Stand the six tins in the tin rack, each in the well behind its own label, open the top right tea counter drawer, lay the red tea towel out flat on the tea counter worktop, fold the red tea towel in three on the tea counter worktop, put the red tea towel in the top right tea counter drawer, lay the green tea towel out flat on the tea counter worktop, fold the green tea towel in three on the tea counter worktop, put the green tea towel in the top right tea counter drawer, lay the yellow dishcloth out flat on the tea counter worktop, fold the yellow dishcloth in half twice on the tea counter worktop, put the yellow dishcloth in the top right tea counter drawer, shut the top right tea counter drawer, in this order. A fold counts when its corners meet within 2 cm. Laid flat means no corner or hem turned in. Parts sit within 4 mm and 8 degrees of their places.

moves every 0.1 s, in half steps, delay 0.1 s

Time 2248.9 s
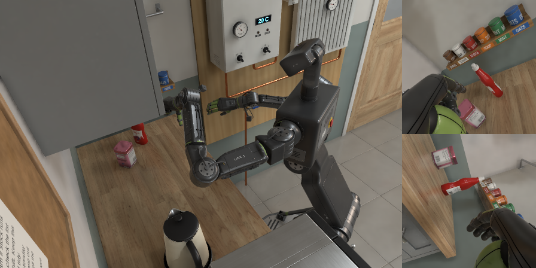C539 R496750606446570546416460463073t515503624i521591625m504591625r488591621l473591608e607750620 L448696528480596519571527436072t515513623i515394624m506456574r490460566l478461559e484693436

R514446523520504475500t500495500i500505500m500505500r500505500l500505498
R514448523519504474500t500496500i500505500m500504500r500504500l500504498
R512448522519504474500t500495500i500505500m500505500r500505500l500504498
R513448520520504472500t500495500i500505500m500505500r500505500l500504498
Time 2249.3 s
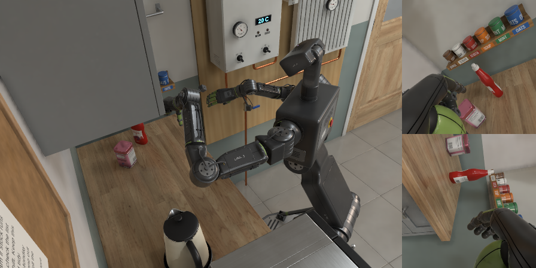C539 R499739612461572558410482461085t515497624i521597625m504596625r487597621l473596606e597739627 L448696528480596519571527436072t515513623i515394624m506456574r490460566l478461559e484693436

R514452518519504474500m500504500r500504500
R511470512511502486500
hold
hold
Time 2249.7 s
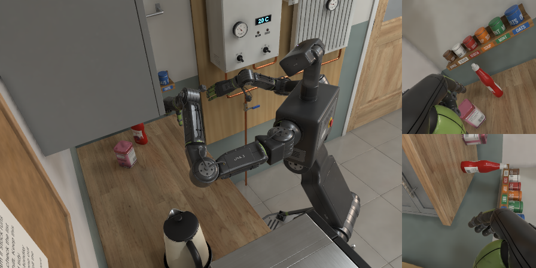C539 R501731615472570566408500462093t514493624i521601625m504601625r487601622l472600605e591732629 L447696528480596519571527436072t515513623i515394624m506456574r490460566l478461559e484693436

R503498499500500500500
hold
hold
Le504486493
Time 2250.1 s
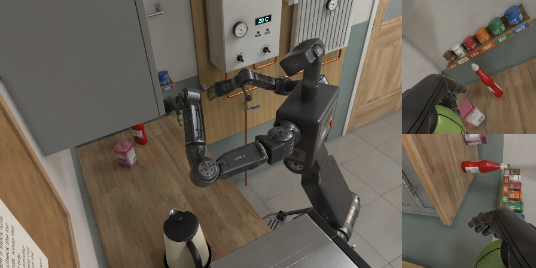C539 R501731615472570566408500462094t514493624i521601625m504601625r487601622l472600605e591732629 L448696528480596519571527436072t515513623i515394624m506456574r490460566l478461559e484693436

Le508472486
Le509468489
Le510468487
Le510468492
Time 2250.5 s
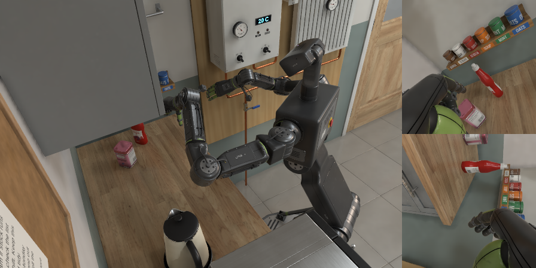C539 R501731615472570566408500462094t514493624i521601625m504601625r487601622l472600605e591733629 L448696528480596518571527435072t515513623i515394624m506456574r490460566l478461559e486687433

Le510470492
Le511472490
Le511468493
Le513468491
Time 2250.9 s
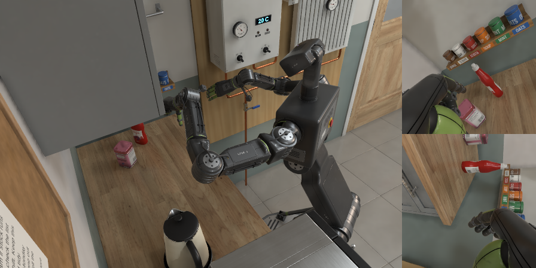C539 R501731615472570566408500462094t514493624i521601625m504601625r487601622l472600605e591733629 L448696528480596519571527435072t515513623i515394624m506456574r490460566l478461559e488680431

Le510472495
L503496499499500502500e510470499
Le508478498
hold
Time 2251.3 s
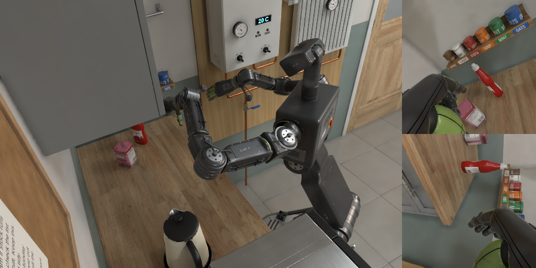C539 R501731615472570566408500462094t514493624i521601625m504601625r487601622l472600605e591732629 L447696528479596518571527435072t515513623i515394624m506456574r490460566l478461559e491675430

hold
hold
B501499505
B501498514
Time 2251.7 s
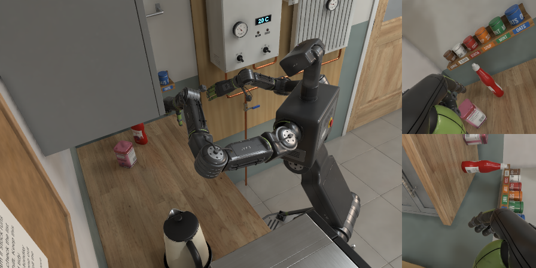C539 R501731615472570566408500461094t514493624i521601625m504601625r487601622l472600605e590732629 L447696527479596518572527436072t515513623i515394624m506456574r490460566l478461559e491674430

B502497525
B503495534
B504493543
L503498502 B505492551
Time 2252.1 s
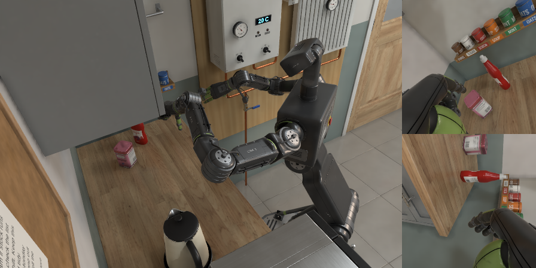C539 R491731608466570563412500452094t514493624i521601625m504601625r487601622l472600605e579732630 L447696515478596516577527443072t515513623i515394624m506456574r490460566l478461559e500674423

R503498502 B506491559
B506491565
B507490571
B507489576
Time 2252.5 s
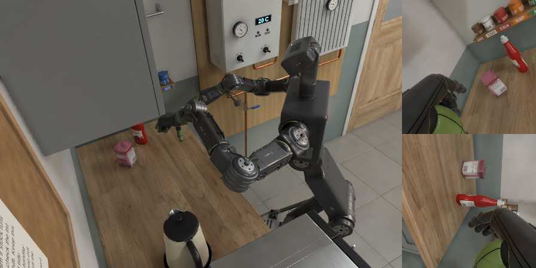C539 R474731592454570555423500437094t514493624i521601625m504601625r487601622l472600605e556732630 L448696492475596511587527459072t515513623i515394624m506456574r490460566l478461559e518674411

B507489579
B508489580
B508488581
B508488581
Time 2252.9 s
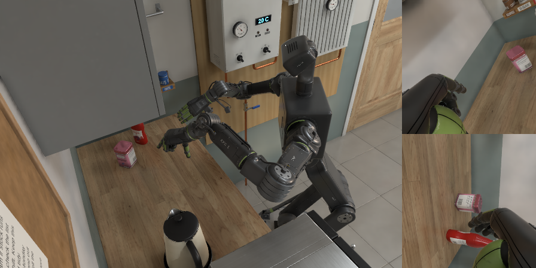C539 R458731566443570543440500420094t514493624i521601625m504601625r487601622l472600605e529732624 L457696464473596505594527481072t515513623i515394624m506456574r490460566l478461559e544675402

B508489578
B507489575
B506490570
B506490565
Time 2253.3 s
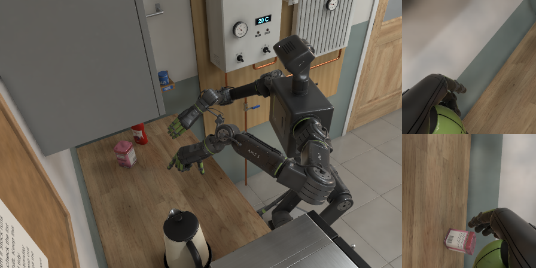C539 R449731540434570529460500408094t514493624i521601625m504601625r487601622l472600605e505732612 L471696440473596499596527503072t515513623i515394624m506456574r490460566l478461559e570675399

B506491559
B505493551
B504494542
B503495533
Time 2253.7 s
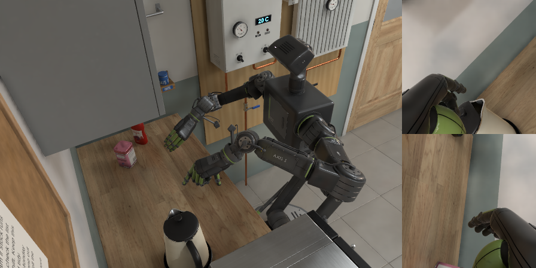C539 R446731521431570518474500403094t514493624i521601625m504601625r487601622l472600605e490732601 L484696426473596495595527517072t515513623i515394624m506456574r490460566l478461559e588675401

B502496524
B501498513
hold
hold
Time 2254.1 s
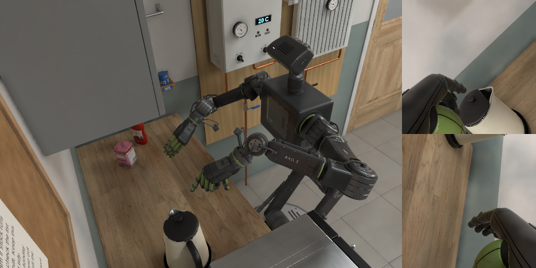C539 R446731516430570515479500402094t514493624i521601625m504601625r487601622l472600605e486732597 L488696422473596493594527522072t515513623i515394624m506456574r490460566l478461559e593675402

hold
R463498514499502497500t501499500i500501500m500501500r500501500l500501499
R424498528499506494500t501498500i500502500m500502500r500502500l500502499
R409496533498508496500
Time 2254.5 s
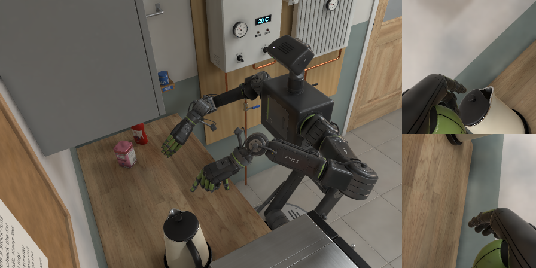C539 R439731518432571516477500403096t515491624i522602625m504602625r487602622l473600605e486731599 L488696422473596493594527522072t515513623i515394624m506456574r490460566l478461559e593674402

R414498531498508496500t500498500i500501500m500502500r500502500l499503498
R420498530497508493500
R424498528497506493500t500499500i499501500m500502500r500502500l499502499
R428500525498506496500
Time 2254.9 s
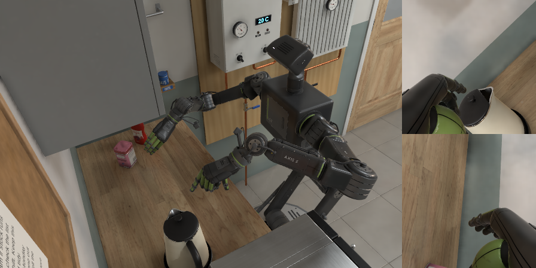C539 R420732524436575519472500404096t515490623i521604625m504604625r487605622l473600604e484728599 L488696422473596493594527522072t515513623i515394624m506456574r490460566l478461559e593675402

R433500524498508496500t500499500i500502500m500502500r500502500l499504498
R437500522498508496500l500502499
R437504522498506496500t500498499
R441510520498506496500m500501500
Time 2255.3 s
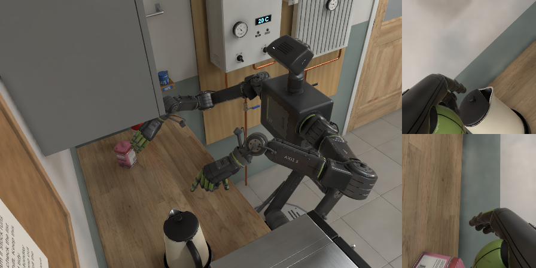C539 R406733529440577521466500406096t515489623i521605624m504606625r487607622l472604602e482725596 L488696422473596493594527522072t515513623i515394624m506456574r490460566l478461559e593675402

R446520518499506497500
R451542519499506497500
R457558516499506497500
R475542510
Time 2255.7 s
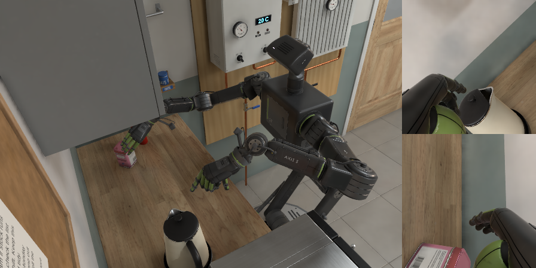C539 R395741533444579524462500407096t515488623i521605624m504606625r487607622l472604602e482725592 L488696422473596493594527522072t515513623i515394624m506456574r490460566l478461559e593675402

R494514506
R503498502
R503496502499500502500
hold
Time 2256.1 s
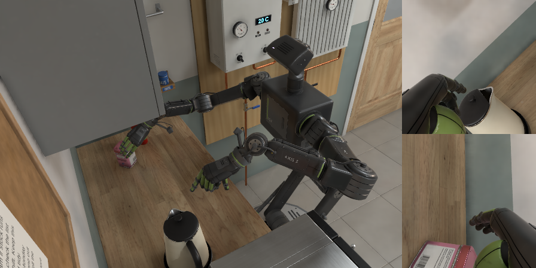C539 R394743533443579524462500408096t515488623i521605624m504606625r487607622l472604602e482725592 L488696422473596493594527522072t515513623i515394624m506456574r490460566l478461559e593675402

hold
hold
hold
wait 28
R494508506
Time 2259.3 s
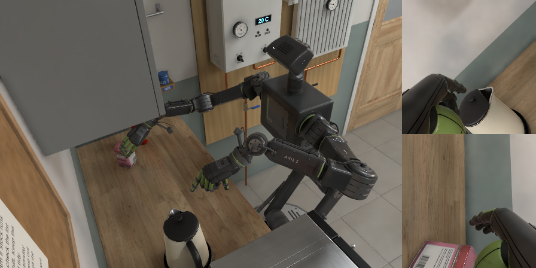C539 R394744533443579524462500408096t515488623i521605624m504606625r487607622l472604602e482725592 L488696422473596493594527522072t515513623i515394624m506456574r490460566l478461559e593675402

R488520511
R484524514
R484524514
R485524512
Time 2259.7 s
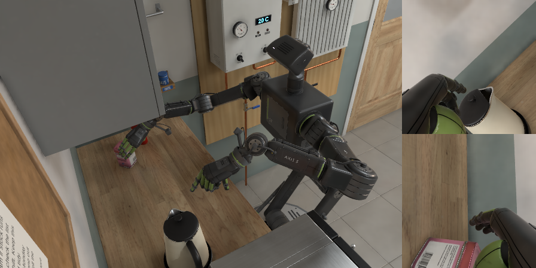C539 R390748536443579524462500408096t515488623i521605624m504606625r487607622l472604602e482726592 L488696422473596493594527522072t515513623i515394624m506456574r490460566l478461559e593675402

R487522513
R494512510
R500504504
R502498501
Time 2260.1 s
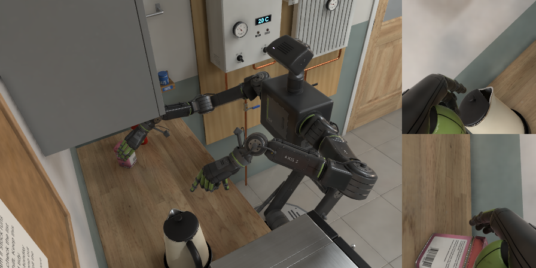C539 R388752537443579524462500408096t515488623i521605624m504606625r487607622l472604602e483727592 L488696422473596493594527522072t515513623i515394624m506456574r490460566l478461559e593675402

hold
hold
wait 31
R492504509
R483510515
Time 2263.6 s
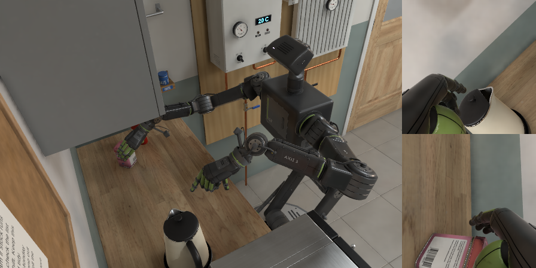C539 R388752537443579524462500408096t515488623i521605624m504606625r487607622l472604602e482727591 L488696422473596493594527522072t515513623i515394624m506456574r490460566l478461559e593675402

R481514516
R482518514
R483518513
R485518509
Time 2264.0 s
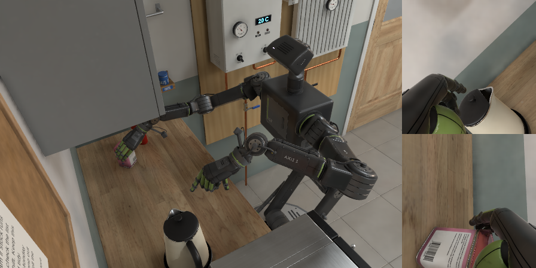C539 R383756540443579524462500408096t515488623i521605624m504606625r487607622l472604602e482726589 L488696422473596493594527522072t515513623i515394624m506456574r490460566l478461559e593675402

R492510505499500502500
hold
hold
Rt500507502i500493502m500495500r500495500l500497502
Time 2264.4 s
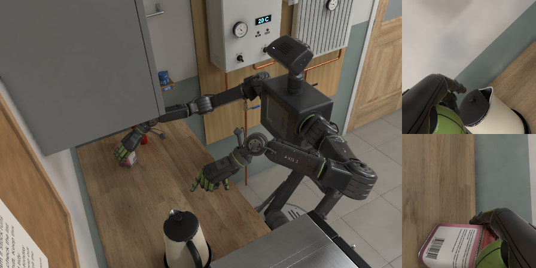C539 R381758541443579523462500408096t515488623i521605624m504606625r487607622l472604602e482726588 L488696422473596493594527522072t515513623i515394624m506456574r490460566l478461559e593675402

hold
Ri500495501m500495500r500495500l501500500
Rt500503501i500499500m500501500r500497500l501500500
Rt500508501i500497500m500499500r500495500l500499500
